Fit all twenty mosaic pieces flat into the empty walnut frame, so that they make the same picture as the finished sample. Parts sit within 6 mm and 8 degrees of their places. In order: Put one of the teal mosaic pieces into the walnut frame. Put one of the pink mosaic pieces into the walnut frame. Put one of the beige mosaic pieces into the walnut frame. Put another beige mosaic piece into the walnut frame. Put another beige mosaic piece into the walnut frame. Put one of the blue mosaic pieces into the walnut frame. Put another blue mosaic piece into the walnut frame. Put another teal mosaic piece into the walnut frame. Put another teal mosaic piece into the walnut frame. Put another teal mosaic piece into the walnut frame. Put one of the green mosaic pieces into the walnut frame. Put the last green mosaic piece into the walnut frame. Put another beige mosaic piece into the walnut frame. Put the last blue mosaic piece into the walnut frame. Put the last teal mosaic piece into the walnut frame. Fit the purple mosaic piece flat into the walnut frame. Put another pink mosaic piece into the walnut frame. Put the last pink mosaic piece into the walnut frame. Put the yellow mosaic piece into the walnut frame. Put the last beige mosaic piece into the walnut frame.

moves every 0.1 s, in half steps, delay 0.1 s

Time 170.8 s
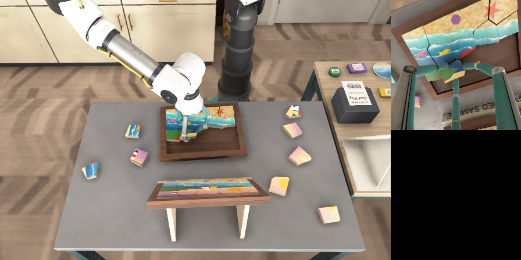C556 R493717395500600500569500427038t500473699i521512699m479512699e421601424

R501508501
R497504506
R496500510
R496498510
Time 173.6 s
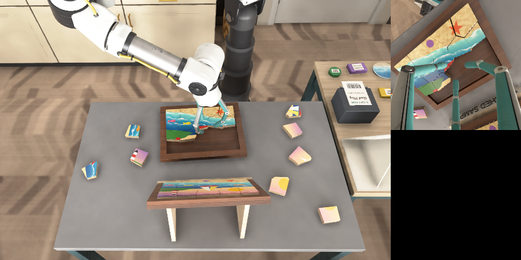C556 R510713401500600500540500408048t500469700i527515699m473515700e430603411

R577496523500544500500e559506435
R576498525500544500500t500499500
R576498525500544500500
R577498523500544500500
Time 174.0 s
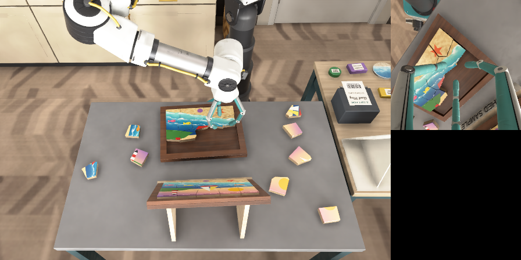C556 R523712404499600500515500401049t500469700i527515699m473516700e442605399

R577498523500544500500
R577498523500544500500
R577498523499544499500
R577498523499544499500i501501500m499500500
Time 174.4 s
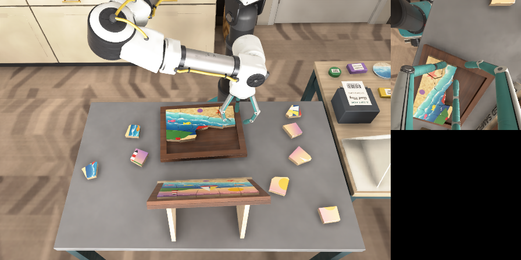C556 R538713409499600500485500401049t500469700i527515699m473516700e457608389

R577498523499544499500
R576498525500544500500
R576498525500544500500e577516471
R577498523500544500500e577516474
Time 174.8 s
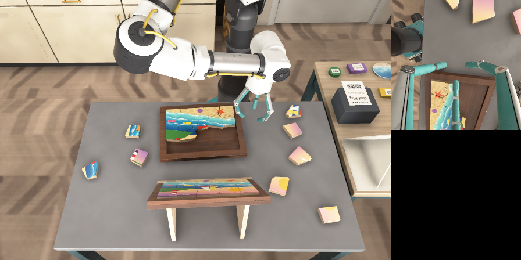C556 R552712412499600500459500409050t500469700i527516699m473515700e472612382

R577498523499544499500e576516478
R577500523500544500500
R576498522500544500500
R577498521500544500500t500499500m499501500
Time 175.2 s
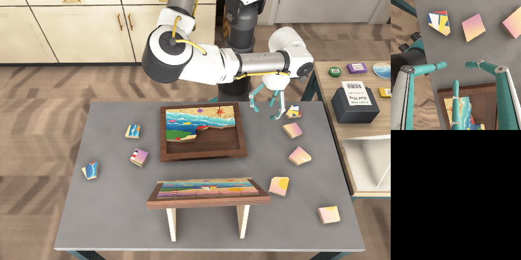C556 R563713416499600501438500421050t500469700i527516699m473515700e488615379

R577498521499544499500
R576500522499544499500
R577504523499544499500
R576510522499542499500
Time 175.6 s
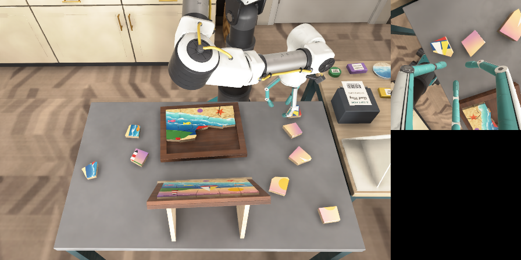C556 R577713419499600501420500441052t500468700i527516699m472516700e502620378

R568520521500538500500
R558528517500532500500
R544526514499526499500e537520507
R531520510499518499500e526512505
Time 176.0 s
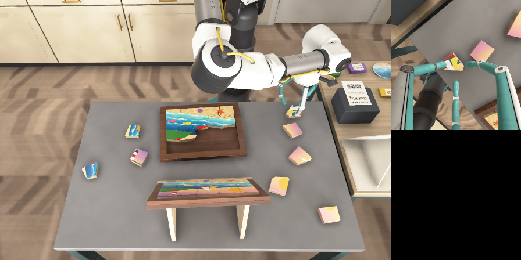C556 R588717422499600501409499459052t500468700i527516699m472516700e513625380

R517510508
hold
hold
hold
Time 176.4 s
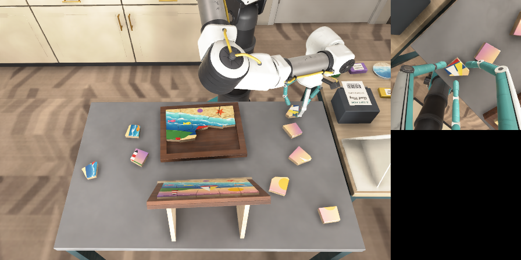C556 R590719423500600500407500463052t500468700i527516699m472516700e515626380

R499502501
R499506501500502500500
R497510503
R499514504
R499516504
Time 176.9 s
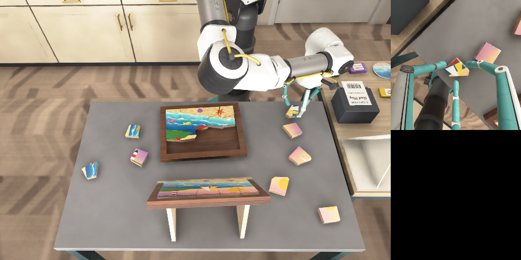C556 R589721423500600501407500463052t500468700i527516699m472516700e515627381

R500516503
R501512501
R501508501
hold
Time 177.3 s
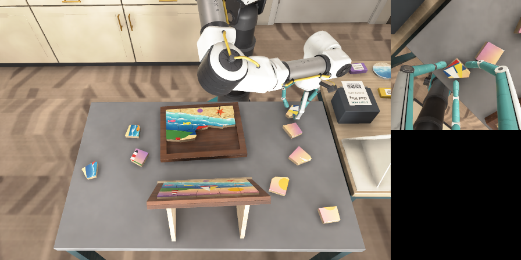C556 R589723423499600501407500463052t500468700i527516699m472516700e515628381

hold
hold
Rt500505500i496497500m505497500
hold
Rt500505500i496497500m505497500
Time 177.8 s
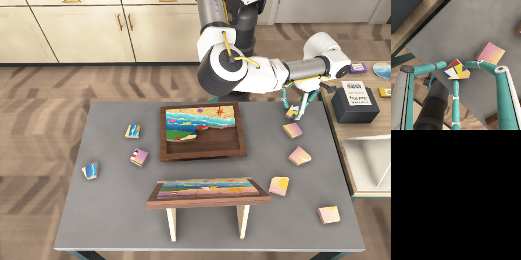C556 R589724423500600501407500463044t500472700i525514699m475514700e515628381

Ri498499500
Rt500506498i493496498m507496498
Rm507496498
Rt500506499i493496498m508496498
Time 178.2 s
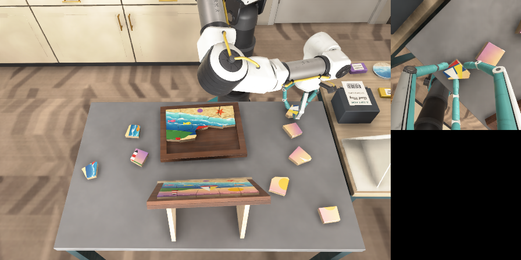C556 R589724423500600501407500463039t500474699i523513699m477513700e515628381

hold
hold
Rm507495498
hold
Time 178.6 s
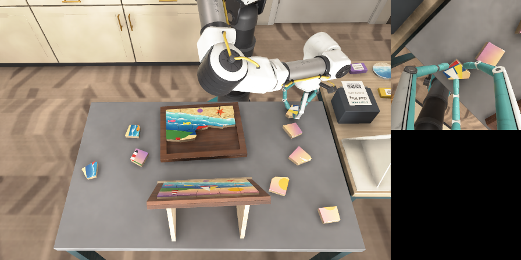C556 R589724423500600501407500463039t500475699i523513699m478513699e515628381

hold
R500488503
R500478503
R494462500500496500500
R486454498500492500500
